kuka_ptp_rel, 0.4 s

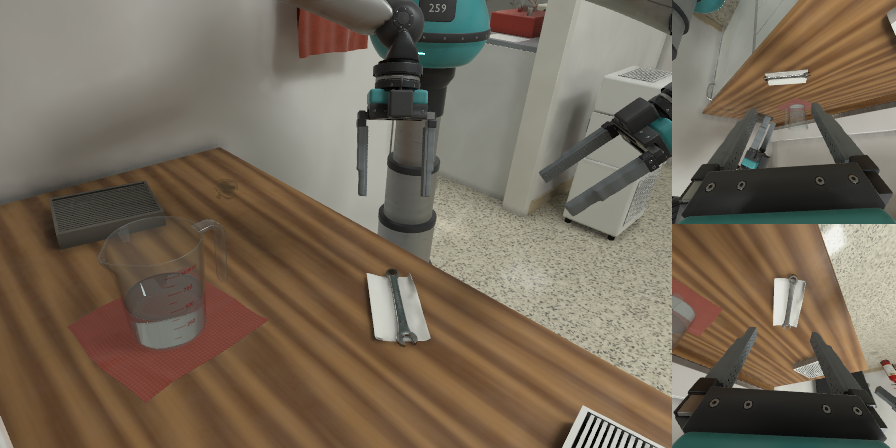R joints 95 37 -113 122 -123 69 -90, 405 -78 1069, 39 3 -92, -8 100 0, 80. L joints 65 54 -72 83 120 -67 -71, 452 140 1103, 1 -72 -69, 100 6 -4, 80. Torso joints 420. Camera 1064 -143 1390, -86 -2 -51, -4 100 3

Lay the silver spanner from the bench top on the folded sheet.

END
